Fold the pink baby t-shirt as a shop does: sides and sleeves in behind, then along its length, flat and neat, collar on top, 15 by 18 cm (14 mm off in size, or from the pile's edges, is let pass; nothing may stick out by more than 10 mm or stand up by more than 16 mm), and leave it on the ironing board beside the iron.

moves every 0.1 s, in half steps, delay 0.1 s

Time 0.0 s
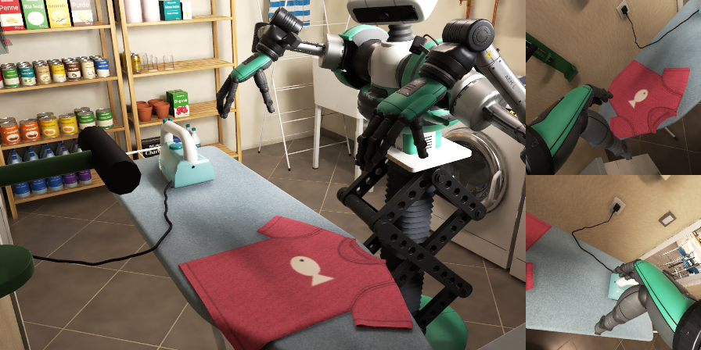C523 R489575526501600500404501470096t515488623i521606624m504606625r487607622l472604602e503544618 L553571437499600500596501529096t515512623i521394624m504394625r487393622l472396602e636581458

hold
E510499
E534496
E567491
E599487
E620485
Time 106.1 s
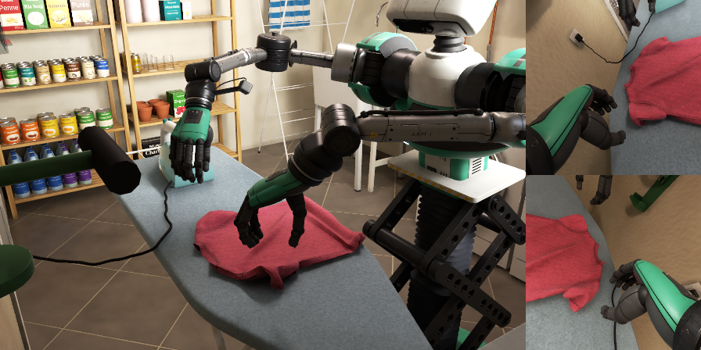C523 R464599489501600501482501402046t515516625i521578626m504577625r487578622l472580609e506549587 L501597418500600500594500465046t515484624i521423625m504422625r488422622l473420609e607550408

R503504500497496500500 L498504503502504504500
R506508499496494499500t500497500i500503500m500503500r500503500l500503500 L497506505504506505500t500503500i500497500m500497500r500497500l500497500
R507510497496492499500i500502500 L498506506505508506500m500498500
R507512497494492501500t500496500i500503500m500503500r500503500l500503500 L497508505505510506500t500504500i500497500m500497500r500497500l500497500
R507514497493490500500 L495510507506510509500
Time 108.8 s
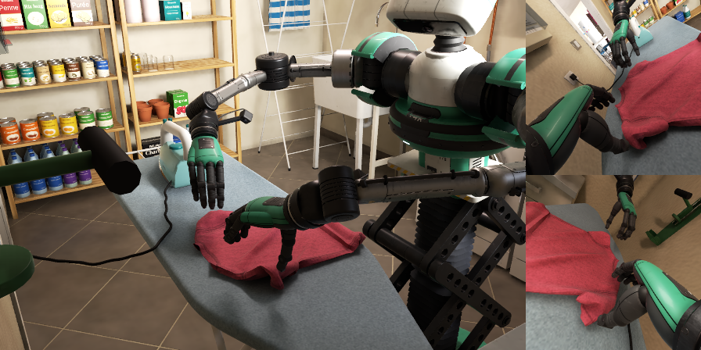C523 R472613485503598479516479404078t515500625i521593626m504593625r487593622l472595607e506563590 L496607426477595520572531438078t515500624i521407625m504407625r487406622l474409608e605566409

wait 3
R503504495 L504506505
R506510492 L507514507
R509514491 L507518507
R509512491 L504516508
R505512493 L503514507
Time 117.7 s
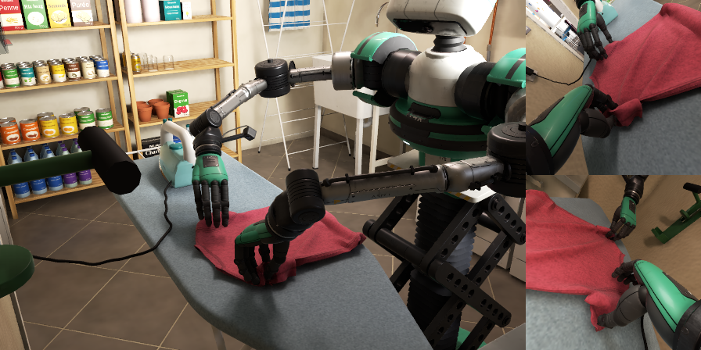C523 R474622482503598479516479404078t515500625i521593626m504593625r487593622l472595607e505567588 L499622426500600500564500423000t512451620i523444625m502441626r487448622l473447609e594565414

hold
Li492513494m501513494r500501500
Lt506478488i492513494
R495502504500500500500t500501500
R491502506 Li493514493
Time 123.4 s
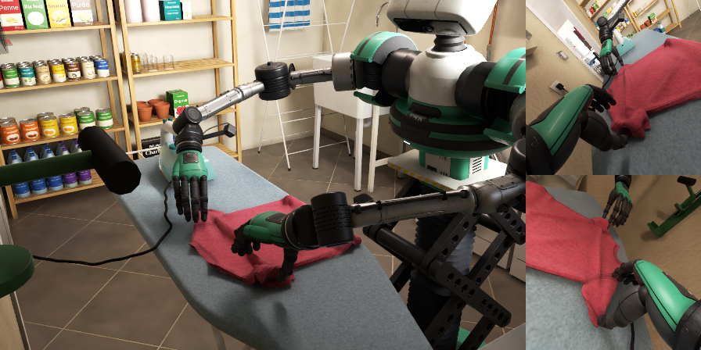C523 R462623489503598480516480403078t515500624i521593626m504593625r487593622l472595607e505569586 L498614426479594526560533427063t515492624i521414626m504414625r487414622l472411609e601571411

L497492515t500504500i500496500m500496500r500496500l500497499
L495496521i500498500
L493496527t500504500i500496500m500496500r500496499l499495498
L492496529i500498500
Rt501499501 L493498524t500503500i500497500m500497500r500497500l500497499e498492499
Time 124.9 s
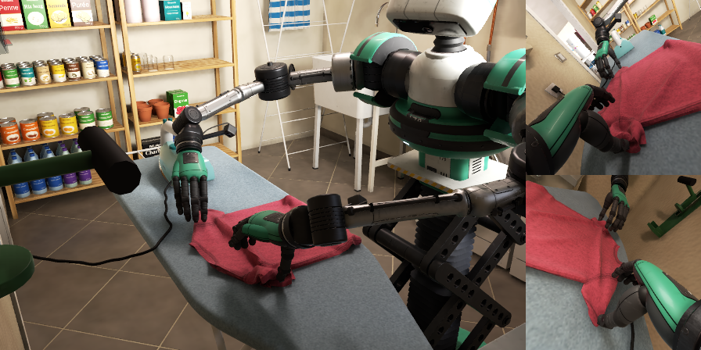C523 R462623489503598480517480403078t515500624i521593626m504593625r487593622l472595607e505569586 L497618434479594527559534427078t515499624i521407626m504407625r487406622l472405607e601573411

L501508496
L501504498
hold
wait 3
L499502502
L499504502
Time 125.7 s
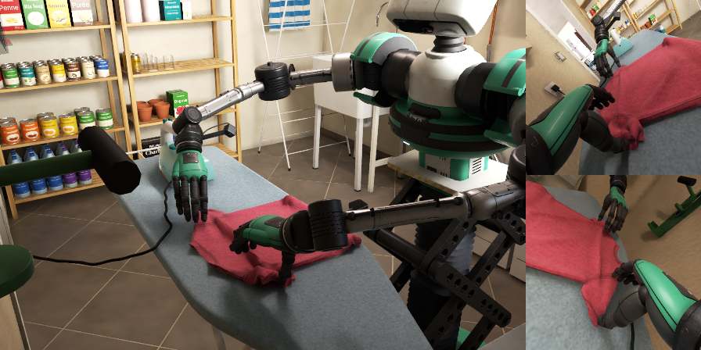C523 R462623489503598480516480403078t515500624i521593626m504593625r487593622l472595607e505569586 L497619433479594527559534427078t515499624i521407626m504407625r487406622l472405607e601574411

L500504500
L500504500
hold
L501504498
L503504495t500501500
Rt501499501 L504504491
L505502489
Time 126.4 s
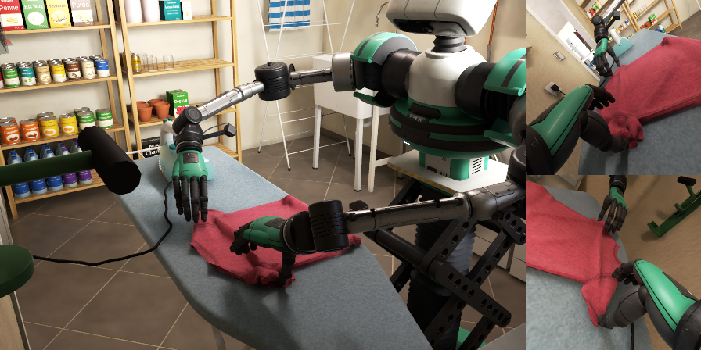C523 R462623489503598480516480404078t515500624i521593626m504593625r487593622l472595607e505569586 L498619432479594526559534427076t515498625i521407626m504407625r487406622l472405607e602574411

L504502488t500504500
L504504488
L504504491
Rt501499499 L505504489t499505499
L504502488
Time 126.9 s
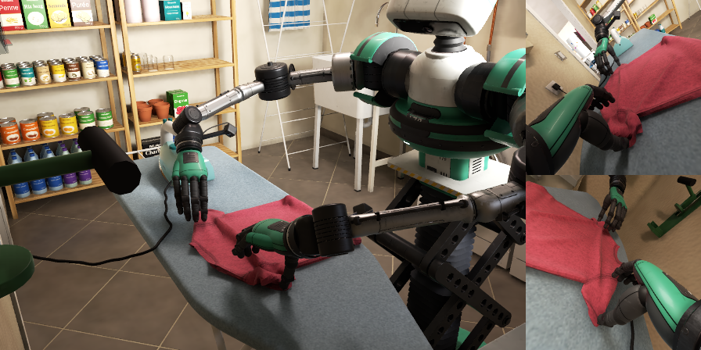C523 R462623489503598480516480403077t515501625i521593626m504593625r487593622l472595607e505569586 L499620430479594527559534427075t516497625i521407626m504407625r487406622l472405607e602574411

L504504488t499506499
Rt501498500 L505504489t499506499
L505504489
L505504489t499506499
L504504488
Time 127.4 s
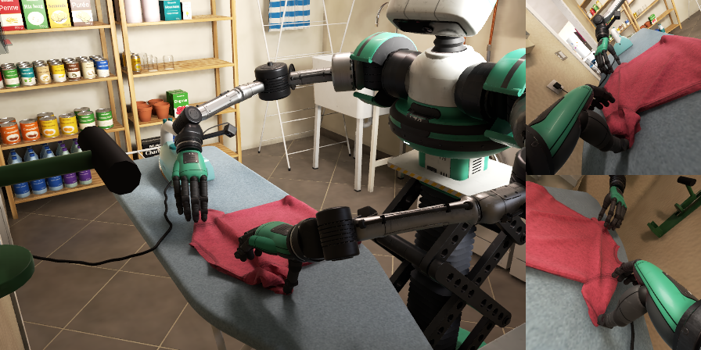C523 R462623489503598480517480404078t515501625i521593626m504593625r487593622l472595607e505569586 L500619427479594527559534427077t515499624i521407626m504407625r487406622l472405607e603574411

L504504488t499506499
L504502488
L505502489t499507499
L505504489
L505504489
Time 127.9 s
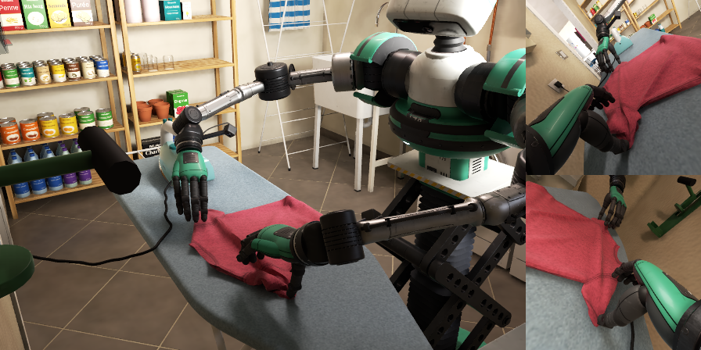C523 R462623489503598480517480404078t515500625i521593626m504593625r487593622l472595607e505569586 L501619425479594527559534427078t515500624i521407626m504407625r487406622l472405607e604574411

hold
Lt500505499
Rt501498499
hold
R500500500 L500500497
R500494500t501498500 L498494499
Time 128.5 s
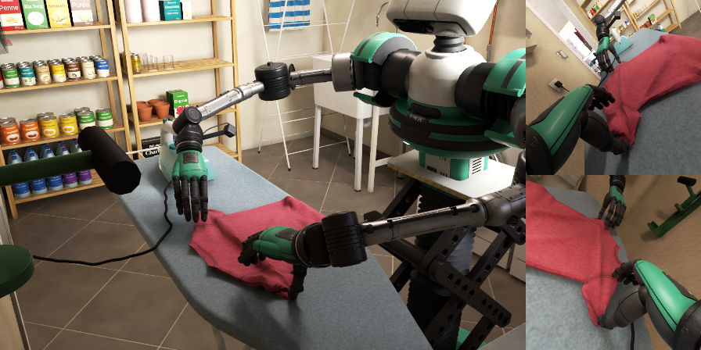C523 R462623489503598480517480404078t515500624i521593626m504593625r487593622l472595607e505569586 L502619424479594527559534427078t515500624i521407626m504407625r487406622l472405607e604574411

R501486498 L500488500
R501482498 L500482503t500501500
R504478498500502500500t499502501i500499500l500499500 L499478504499498502500t500496501m500501500r501503500l500502501
R507478497503504500500 L500478507497496498500t500490502i500502500m500502500r501506500l500505502
R510476497503506500500t499505500i500497500m500497500r500497500l500498501 L503478510495492497500t500494501i500503500m500503500r500503500l500502501
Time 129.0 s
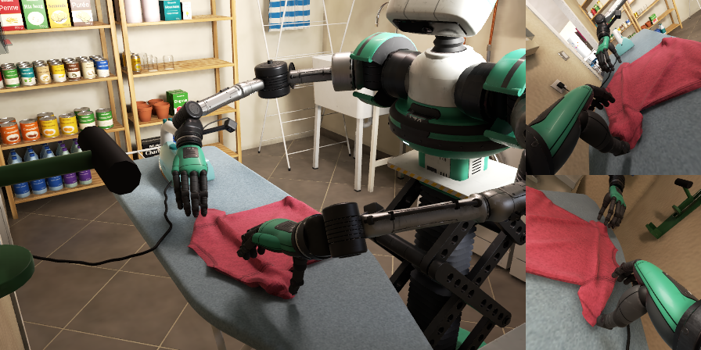C523 R462619489503598480515480403079t515499624i521593626m504593625r487593622l472594607e505568587 L501616424478594526560534428080t515502624i521407626m504407625r488408622l472406608e605573410

R515474496504508501500t500507500i500498500m501498500 L505478513492488494500t500492501
R521474498507510500500t500499500i499500500r500499500l500496501 L507474515489482492500t500502499i500500499r500501500l500501500
R523474499509514501500t500502500i500496500m500497500r500497500 L510474517488478489500t500498499i500503500m500503500r500502500
R526474499509516501500t500507500i500497500m500498500r500495500l500497501e504466515 L510474517488478489500t500498499i500505500m500505500r500504500l500503501e523460489
R527476500507514500500t500499500i500501500r500499500e502466511 L511478520489478492500t500498500i500502500m500501500
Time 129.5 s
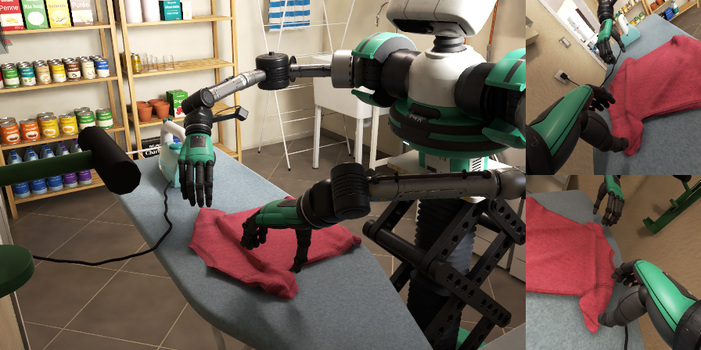C523 R467612488501599486506486401070t515504625i521589626m504589625r487590622l472589609e505563590 L503610427483597514573522435070t515496624i521411625m504411625r487411622l472410609e610567407

R524478500507514500500t500502500i500497500m500495500r500496500l500497500 L511480520490478493500t500489500i500507500m500503500r500503500l500503500
R524482500506514499500t500506500m500498500 L513484519493480493500t500498500i500501500m500501500r500501500l500501500
R527482500506512499500t501517499i500492500m500497500r500496500l500498500 L513484519496482492500t500497500i500502500r500502500l500502500
R529484501506512499500t500500499i500499500m500497500 L514484522496482492500t500492500i500505500m500504500r500502500
R530484502506514499500t500498500i500500499m500499500r500498500l500498500 L514484522496482492500t500499500i500502500r500503500l500503500
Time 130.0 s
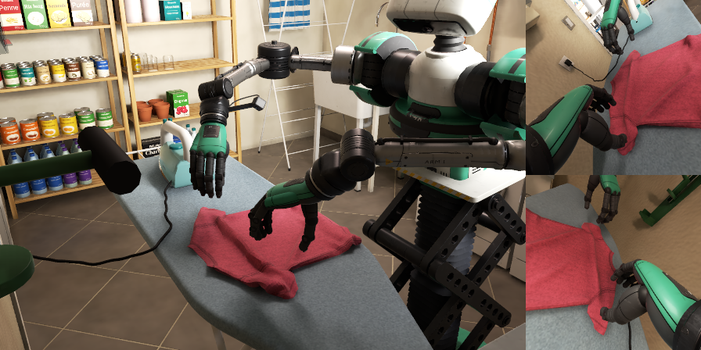C523 R474607488499600492493492401053t516516624i521584626m504586625r487584622l472586609e507556594 L507605432488599505585513449059t515489624i521416625m504414625r487415622l472413609e615559406

R531484505506514499500i500498500m500497500 L517486524496482492500t500496500i500503500m500502500
R533484506506514499500t500501500m500497500r500498500l500498500 L519488526496482492500t500502500i499500500m500502500r500502500l500502500
R534486504506514499500t500505500i500498500m500499500 L519488526499480492500
R537488504506514499500t500501500i500499500m500499500 L520490527500480490500m500502500r500501500
R538490505505514496500t500503500i500498500m500498500r500499500 L522490528500482490500r500501500
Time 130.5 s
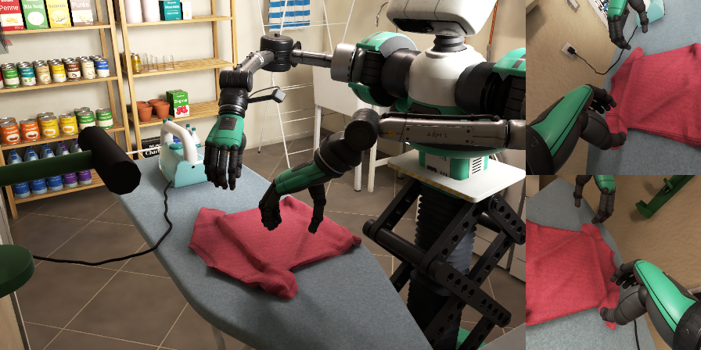C523 R482603490499600497480497402053t515514624i521582625m504582625r487582622l472583609e508551597 L511602438495600500594505465053t515486624i520419625m504419625r488418622l472417609e617553405

R531490505504512498500t500499500i500499500 L517492524499484492500i501501500e502482501
R518494503i500499500e503486502 L511496513e502484501
hold
hold
hold
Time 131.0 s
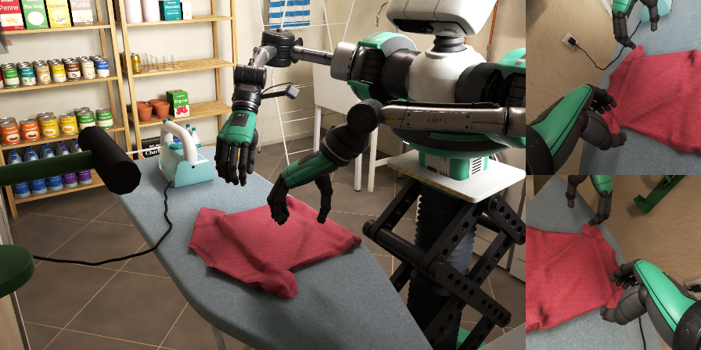C523 R488602491500600499473499404052t515514624i521580625m504580625r487581622l472583609e509548598 L515600442500600500596500474052t515487624i521420625m504419625r488419622l472417609e617549406

hold
R479502481494504501500 L471502496501496506500
R459506461489510505500 L441506490502490514500
R449508454485512507500 L432510486503490517500
R449508454485510507500 L434510485503490517500
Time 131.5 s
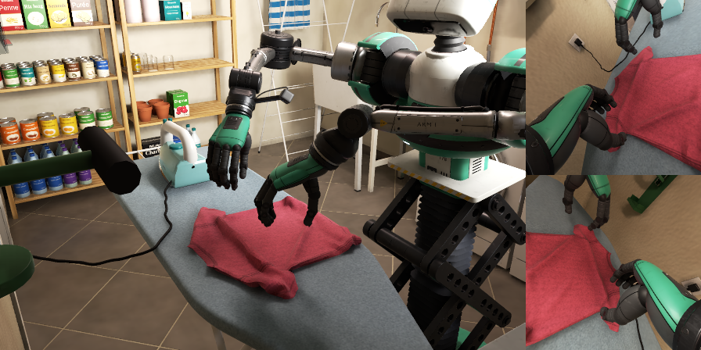C523 R482603485498600495469494405052t515513624i521580625m504580625r487581622l472583609e508549595 L507601441494600501597506478052t515487624i521420625m504419625r488419622l472417609e614550406

R454508458485508507500 L439508486501490516500
R460510459485508507500 L442510488502490514500e465506512
R461510462487508505500 L446512489502492514500
R461512465489508505500 L449512489502494514500
R464512467489508505500e495504472 L454512489502494511500
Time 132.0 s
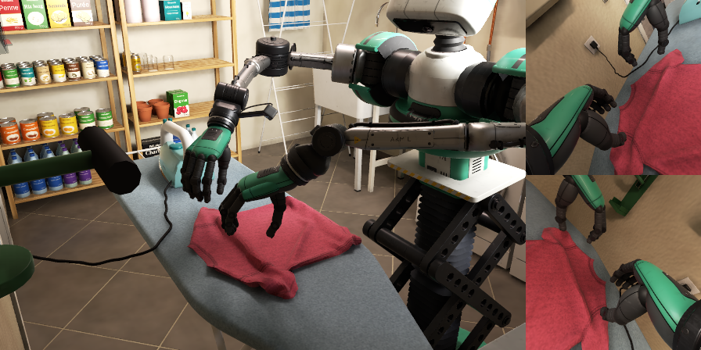C523 R470605474493598483462481409052t515513624i521580625m504580625r487581622l472583609e505552587 L490604438481598502597519485052t515487624i521420625m504419625r488419622l472417609e605553409

R469512471489506505500 L458514490503494510500
R474512474492504504500 L464514492501494508500
R478514479493504503500 L467514494500496507500
R481514482 L473512496501498506500
R484514484 L479514495
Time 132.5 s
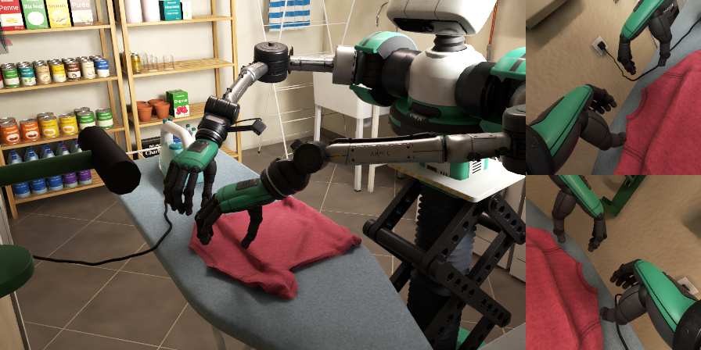C523 R463609466489596476458474413052t515513624i521580625m504580625r487581622l472583609e504555579 L480607436474597503596526490052t515487624i521420625m504419625r488419622l472417609e598557412

R489514487499500502500 L483514496500498503500
R490514490 L487514498
R491516491 L488518499
R494518491 L490518497
R493520493 L491518499
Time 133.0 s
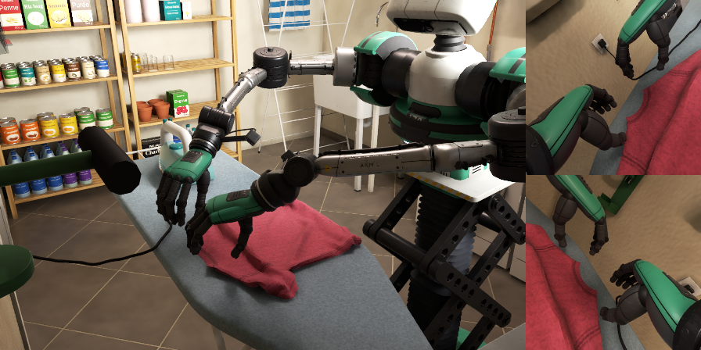C523 R460613463489596475459473413052t515513624i521580625m504580625r487581622l472583609e503557575 L475612435473596503596527491052t515487624i521420625m504419625r488419622l472417609e594560414

R493520493 L491520499
R496522495 L493520500
R497522498 L496520499e492504504
R497522498 L497522498e492504504
R498522499 L498522499
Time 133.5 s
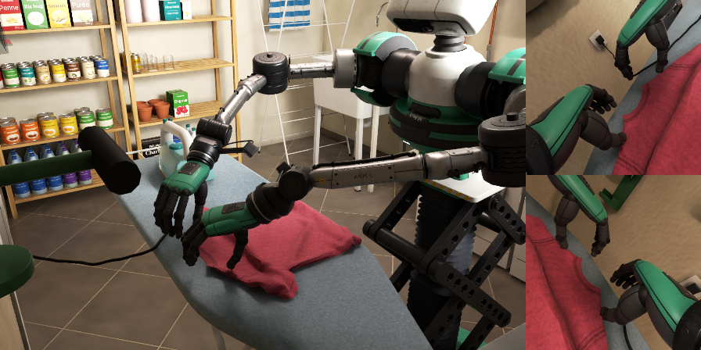C523 R458619461489596475459473413052t515513624i521580625m504580625r487581622l472583609e503561572 L473618434473596503596527491052t515487624i521420625m504419625r488419622l472417609e592562415

R498512499 L499512502
R501504498
hold
hold
hold
R500500500 L501502498
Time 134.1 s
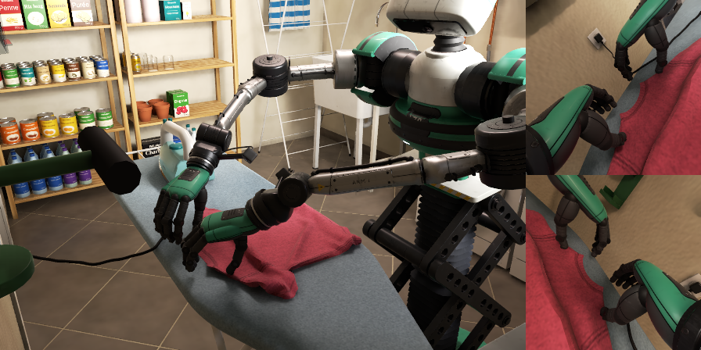C523 R458622461488596475459473413052t515513624i521580625m504580625r487581622l472583609e503562571 L473620434473596503596528491052t515487624i521420625m504419625r488419622l472417609e591563416

R500502500
L500502500
R502502501
R500504503 L502502501
R499504502
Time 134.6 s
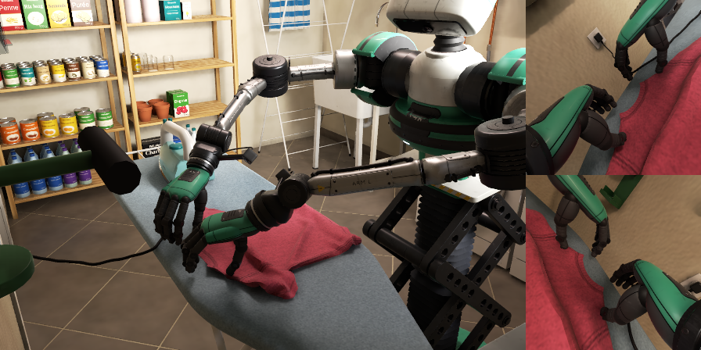C523 R458622461488596475459473413052t515513624i521580625m504580625r487581622l472583609e503562571 L473621434473596503596528491052t515487624i521420625m504419625r488419622l472417609e591563416

R500504500 L500504500
hold
R497504498 L497502498
R492504497 L493504495
R491504496t499499500 L492504494
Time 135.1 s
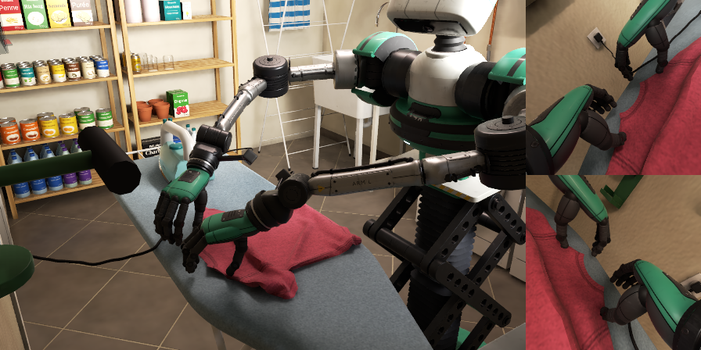C523 R458623461488596475459473413052t516513624i521580625m504580625r487581622l472583609e504563571 L473621434473596503596527491052t515487624i521420625m504419625r488419622l472417609e591563416

R491506496t499500500 L492504494
R491504496 L492504494
R490506497 L491502496
R491506496t498501500 L489502495
R491506496 L489504495t498499500
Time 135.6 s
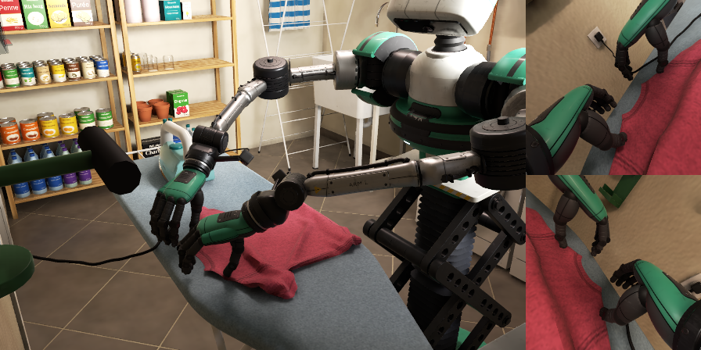C523 R456623460489596476459473413053t516512624i521580625m504580625r487581622l472583609e504563569 L471621433473596503596527491053t516488624i521420625m504419625r488419622l472417609e589564417

R489504495 L492504494
R488504496t498502500 L492502494t498498500
R490504497t498502500 L492504494
R490504497 L492504494
R491504496 L492502494
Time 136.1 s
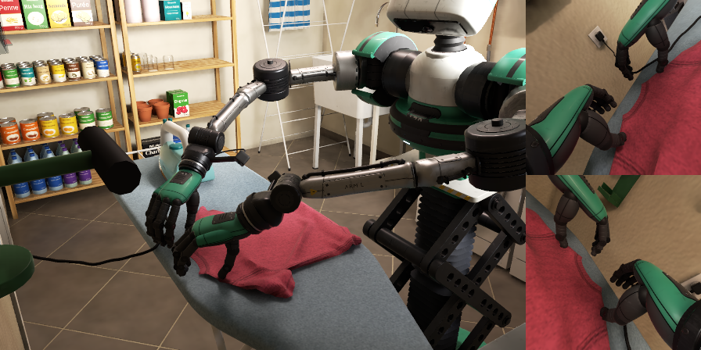C523 R454623459489596476458473413052t515513624i521580625m504580625r487581622l472583609e504564567 L469621432473596503596527491052t515487624i521420625m504419625r488419622l472417609e588565418

R491504496t498501500 L492504494
hold
hold
hold
R500494500 L498492499
R500484500 L498484499
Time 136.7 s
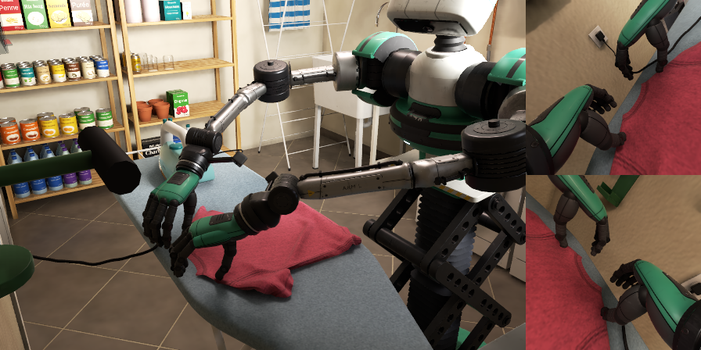C523 R453623458489596476459473413051t514514624i521580625m504580625r487581622l472583609e504565566 L468621431473596503596527491052t515486624i521420625m504419625r488419622l472417609e587566419

R500478500t501500500 L500476500
R503474502t501499500 L505476503t501501500
R510472507t501499500 L511474505500502500500
R515474510500496500500 L517474504500504500500
R521476519500492500500 L527474507500508500500
